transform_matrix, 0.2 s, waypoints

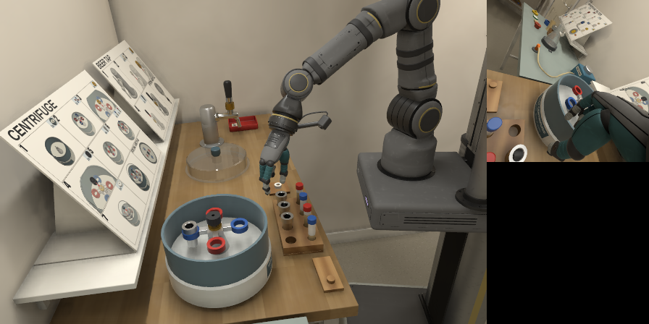R 402 262 157, 0 0 -100, 53 85 1, 27, tips 13 12 105, 13 67 105, 6 36 62. Base. Camera 339 905 563, 17 -87 -47, -99 -15 -9
matrix: -0.846 0.533 0.005 0.402 0.533 0.846 0.004 0.262 -0.002 0.006 -1.000 0.157; gripper: 0.027; thumb: 0.013 0.012 0.105; index: 0.013 0.067 0.105; middle: 0.006 0.036 0.062
base: 0.000 0.000 0.000

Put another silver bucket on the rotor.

matrix: -0.862 0.507 0.013 0.379 0.506 0.862 -0.038 0.243 -0.031 -0.026 -0.999 0.102
